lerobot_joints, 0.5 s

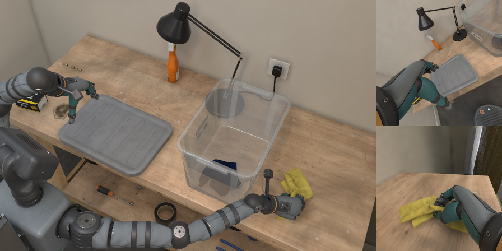R joints 76 66 -65 33 58 -33 77, 545 -693 899, 72 -3 -69, 6 -99 10, 6, tips 15 33 125, 24 56 126, 6 53 126, -10 40 66, -21 39 59. L joints 150 5 -74 62 104 -115 64, 323 -27 1239, 0 0 -100, -100 0 0, 96, tips 15 12 123, 21 -106 124, 4 -106 125, -13 -107 122, -28 -104 102. Torso joints 595. Camera -284 -702 2134, 58 30 -75, 46 -89 0
{"right_j1.pos": 76.1, "right_j2.pos": 65.9, "right_j3.pos": -65.4, "right_j4.pos": 33.5, "right_j5.pos": 58.1, "right_j6.pos": -33.1, "right_j7.pos": 77.0, "right_grip.pos": 6, "right_thumb_x.pos": 15.4, "right_thumb_y.pos": 33.4, "right_thumb_z.pos": 124.7, "right_index_x.pos": 23.6, "right_index_y.pos": 55.5, "right_index_z.pos": 125.9, "right_middle_x.pos": 6.5, "right_middle_y.pos": 53.1, "right_middle_z.pos": 126.1, "right_ring_x.pos": -9.7, "right_ring_y.pos": 40.2, "right_ring_z.pos": 65.8, "right_little_x.pos": -21.0, "right_little_y.pos": 39.2, "right_little_z.pos": 59.3, "left_j1.pos": 150.3, "left_j2.pos": 4.7, "left_j3.pos": -74.4, "left_j4.pos": 62.2, "left_j5.pos": 104.0, "left_j6.pos": -115.4, "left_j7.pos": 63.9, "left_grip.pos": 100, "left_thumb_x.pos": 15.0, "left_thumb_y.pos": 12.0, "left_thumb_z.pos": 123.1, "left_index_x.pos": 21.1, "left_index_y.pos": -105.6, "left_index_z.pos": 124.2, "left_middle_x.pos": 4.0, "left_middle_y.pos": -106.2, "left_middle_z.pos": 125.3, "left_ring_x.pos": -12.6, "left_ring_y.pos": -106.9, "left_ring_z.pos": 121.5, "left_little_x.pos": -28.1, "left_little_y.pos": -104.4, "left_little_z.pos": 102.2, "t1.pos": 594.8}

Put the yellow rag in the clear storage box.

{"right_j1.pos": 75.0, "right_j2.pos": 70.1, "right_j3.pos": -64.7, "right_j4.pos": 38.6, "right_j5.pos": 56.0, "right_j6.pos": -30.9, "right_j7.pos": 80.4, "right_grip.pos": 0, "right_thumb_x.pos": 15.8, "right_thumb_y.pos": 42.5, "right_thumb_z.pos": 123.1, "right_index_x.pos": 23.0, "right_index_y.pos": 47.9, "right_index_z.pos": 124.6, "right_middle_x.pos": 5.9, "right_middle_y.pos": 44.6, "right_middle_z.pos": 124.6, "right_ring_x.pos": -9.7, "right_ring_y.pos": 40.3, "right_ring_z.pos": 65.9, "right_little_x.pos": -20.7, "right_little_y.pos": 39.1, "right_little_z.pos": 58.9, "left_j1.pos": 150.4, "left_j2.pos": 4.7, "left_j3.pos": -74.4, "left_j4.pos": 62.2, "left_j5.pos": 104.0, "left_j6.pos": -115.4, "left_j7.pos": 64.0, "left_grip.pos": 100, "left_thumb_x.pos": 15.0, "left_thumb_y.pos": 12.0, "left_thumb_z.pos": 123.1, "left_index_x.pos": 21.1, "left_index_y.pos": -105.6, "left_index_z.pos": 124.2, "left_middle_x.pos": 4.0, "left_middle_y.pos": -106.2, "left_middle_z.pos": 125.3, "left_ring_x.pos": -12.6, "left_ring_y.pos": -106.9, "left_ring_z.pos": 121.5, "left_little_x.pos": -28.1, "left_little_y.pos": -104.4, "left_little_z.pos": 102.2, "t1.pos": 594.7}
